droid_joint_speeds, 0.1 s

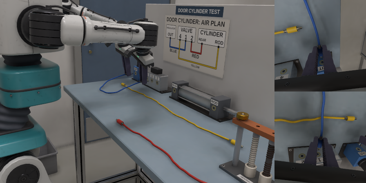R joints 85 8 -93 64 82 -62 67, 617 42 51, 29 28 -92, 13 94 33, 14. L joints 101 23 -119 67 94 -65 35, 643 209 52, 25 11 -96, 14 98 14, 14. Torso joints 369. Base. Camera -211 -951 404, 59 75 -30, 79 -62 3

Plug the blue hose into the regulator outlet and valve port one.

[0.00, -0.05, 0.03, -0.17, 0.08, -0.09, -0.06, 1.00, -0.08, 0.00, 0.11, -0.20, 0.13, -0.01, -0.31, 1.00, 0.000, 0.000, 0.000, 0.00]
